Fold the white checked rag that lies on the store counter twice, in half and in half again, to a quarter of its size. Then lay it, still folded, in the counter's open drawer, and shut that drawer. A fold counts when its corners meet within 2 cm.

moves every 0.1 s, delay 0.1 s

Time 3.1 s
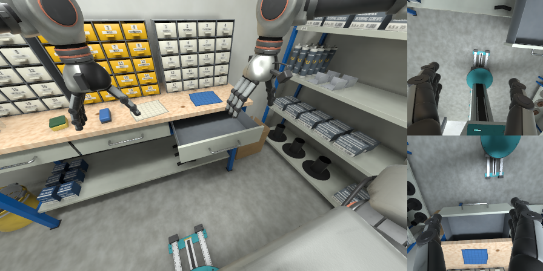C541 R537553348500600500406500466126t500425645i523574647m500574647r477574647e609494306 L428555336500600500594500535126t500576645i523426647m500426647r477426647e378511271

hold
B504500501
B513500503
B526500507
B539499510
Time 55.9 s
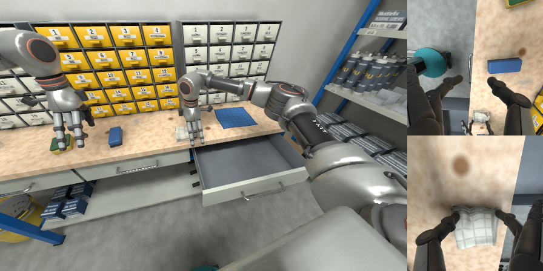C541 R485606381498600506529507404067t500462645i523602630m500546646r477603629e563552350 L397573343500600500476500597046t500533645i523398629m500469647r477397629e368518265

R502497495510500503500t500512500m500488500
R501498496t500512500m500488500
R500496498t500505500m500488500
R500492499500500500500t500505500m500488500
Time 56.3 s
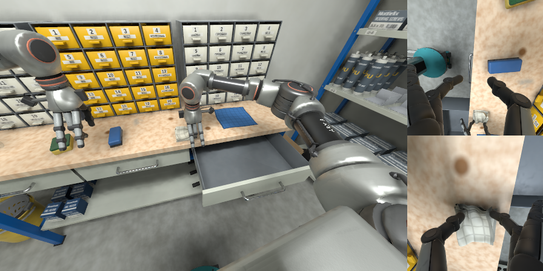C541 R485605380495598518529519406044t500472645i523602630m500534646r477603629e569550350 L397573343500600500476500597046t500533645i523398629m500469647r477397629e368518265

R499489503t500502500m500499500
R496489507499500500500t500508499i500499500m500495499r500498502
R492493509497501499500t500512497i500496503m500490497r500494505
R489497509495502499500t500512496i500493505m500486496r500494505
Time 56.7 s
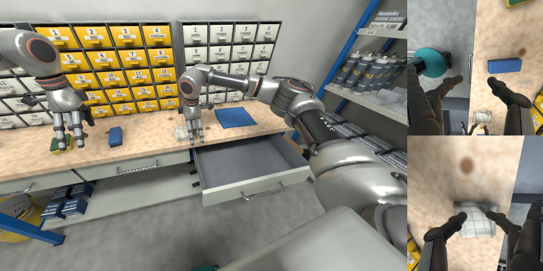C541 R484600381495598517529518406032t500477645i523600632m500527646r477602630e567548350 L397573344500600500476500597046t500533645i523398629m500469647r477397629e368518266

R487499509495502499500t500497500i500504496m500499501r500502498
R487500509495502498500i500510492m500503503
R487500508494502498500m500504503
R487500508495502499500
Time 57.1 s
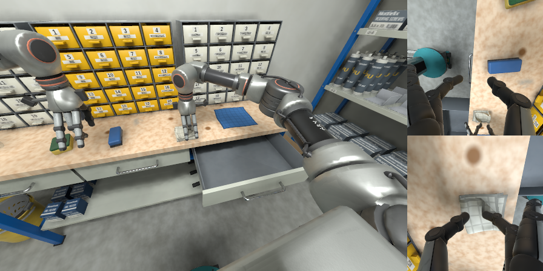C541 R478600385498600509526509404025t500479644i523598633m500522646r477602630e558548350 L397573343500600500476500597046t500533645i523398629m500469647r477397629e368518265

R487500509495502499500i500504497
R488500508495502498500
R493500505
R498500501500501500500
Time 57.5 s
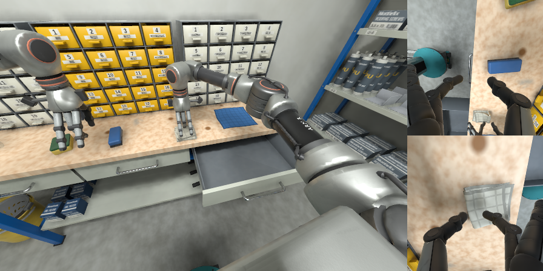C541 R473600388500600500523500403028t500476644i523603629m500522647r477603629e546549349 L397573343500600500476500597046t500533645i523398629m500469647r477397629e368518265

hold
hold
R504501498500498500500t500497501i500499501m500503500
R508501495501496500500t500491501m500509500
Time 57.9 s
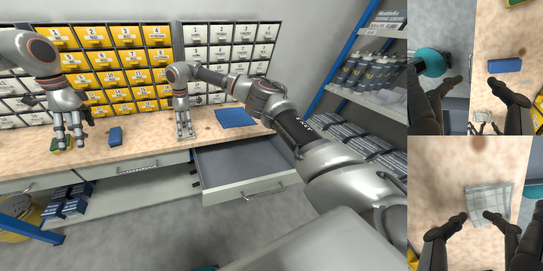C541 R473600388500600501523501403028t500476644i523603628m500522647r477603629e546549349 L397573343500600500476500597046t500533645i523398629m500469647r477397629e368518265

R510501493501496501500t500486501m500514500
R511500493501496501500t500482500m500517500
R511501494501496500500t500481500m500518500
R510501494501496500500
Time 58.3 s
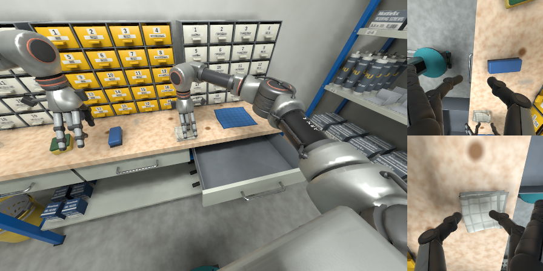C541 R478600385499600503530503405062t500460645i523602629m500540647r477603629e554549350 L397573343500600500476500597046t500533645i523398629m500469647r477397629e368519265

R510501494501496500500
R510501493501496500500
R509502494501496500500
R507503496500497500500
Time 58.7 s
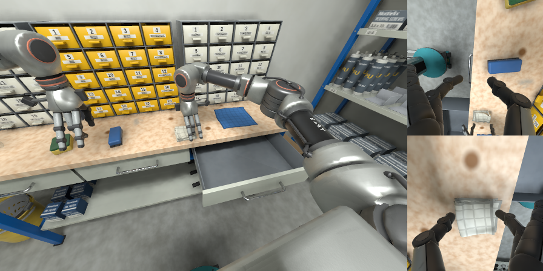C541 R482601383498600505535505407077t500452645i523602629m500547647r477603629e559549350 L397573343500600500476500597046t500533645i523398629m500469647r477397629e368518265

R504505498500498500500
R502507499
hold
hold
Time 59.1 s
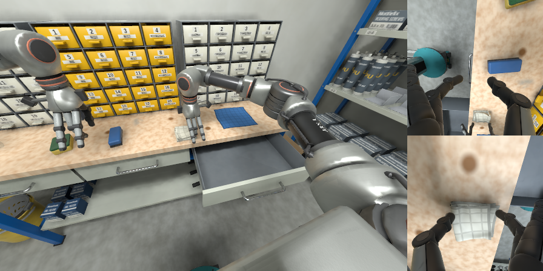C541 R484603382498600505538505407077t500452645i523602629m500547647r477603629e562550350 L397573343500600500476500597046t500533645i523398629m500469647r477397629e368518265

hold
R500505499
R500510499500501501500e502500500
R500509500e502501500
